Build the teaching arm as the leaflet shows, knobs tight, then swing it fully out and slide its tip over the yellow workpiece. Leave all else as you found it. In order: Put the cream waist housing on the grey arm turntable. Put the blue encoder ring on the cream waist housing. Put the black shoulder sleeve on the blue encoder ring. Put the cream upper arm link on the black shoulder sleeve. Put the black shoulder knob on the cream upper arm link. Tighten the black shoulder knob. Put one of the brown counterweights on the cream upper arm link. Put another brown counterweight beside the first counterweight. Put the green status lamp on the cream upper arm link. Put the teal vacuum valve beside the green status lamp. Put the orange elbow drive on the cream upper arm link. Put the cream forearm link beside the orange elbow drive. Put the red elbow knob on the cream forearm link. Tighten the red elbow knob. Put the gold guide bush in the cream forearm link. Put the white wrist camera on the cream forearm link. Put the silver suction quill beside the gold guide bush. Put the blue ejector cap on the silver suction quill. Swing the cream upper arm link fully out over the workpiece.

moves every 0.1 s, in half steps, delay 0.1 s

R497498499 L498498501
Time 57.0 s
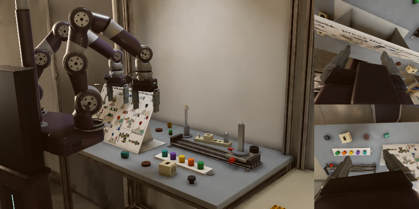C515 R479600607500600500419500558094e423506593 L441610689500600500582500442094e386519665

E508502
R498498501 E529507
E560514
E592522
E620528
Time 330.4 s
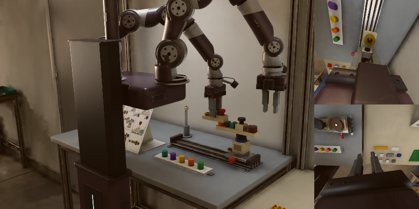C515 R593593559500600500585500447025e550481568 L554613624500600500569500573029e506505632

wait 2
L496510504
L496512504
L494514503
hold
L496508501
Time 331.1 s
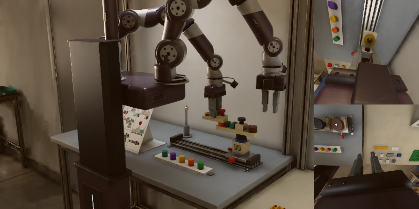C515 R592593559500600500585500447025e550481568 L553613624501600499569500573029e506506632

L496500504
L496498504
L496496504
hold
hold
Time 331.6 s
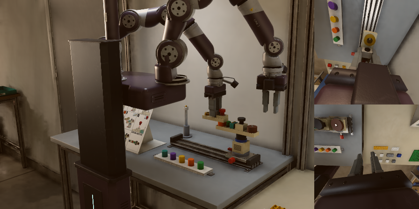C515 R593593559500600500585500447025e550481568 L554613624500600500569500573029e506505632

L494504503
L496510501
L497512503
hold
L499506501
L499502501501500501515
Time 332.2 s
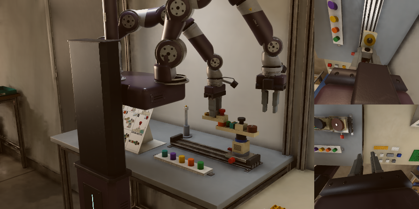C515 R592593559500600500585500447025e550481568 L553613625500600499569500573029e506506633

L499502501501500501511
hold
hold
L494492500
L491466506501498499500
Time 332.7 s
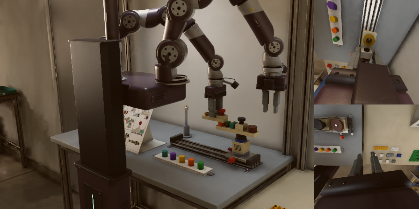C515 R593593559500600500585500447025e550481568 L554614625500600500569500573040e506506632

L487442518501494499500
L475448549500488500505
L464464580499482501500
L458482597499476501500
L458496606501474501500
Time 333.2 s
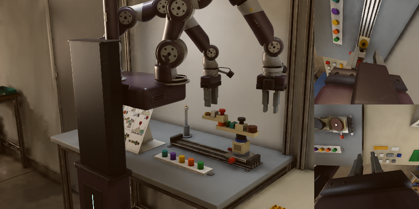C515 R593593559500600500585500447025e550481568 L549603635500600500562500578045e500495639

L459502604501472501500
L461502600501470501504
L459504599501470501500
L461504597503470500500
L455504597503470500500
